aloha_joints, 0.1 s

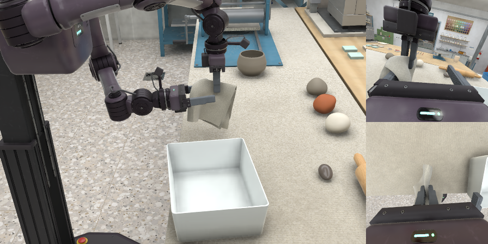R joints 102 -10 -116 64 -70 23 -18, 515 82 173, 1 0 -100, 5 -100 0, 8. L joints 5 10 -69 96 75 -3 -169, 493 25 181, 99 11 8, 10 -99 13, 109. Torso joints 840. Camera 516 -1153 721, -8 88 -48, 100 7 -5
[0.094, 0.174, -1.208, 1.667, 1.315, -0.048, -2.943, 0.99, 1.786, -0.174, -2.019, 1.111, -1.217, 0.393, -0.313, 0.07, 0.840]

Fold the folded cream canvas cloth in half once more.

[0.097, 0.178, -1.208, 1.669, 1.310, -0.049, -2.943, 0.99, 1.784, -0.174, -2.019, 1.115, -1.215, 0.391, -0.312, 0.07, 0.840]
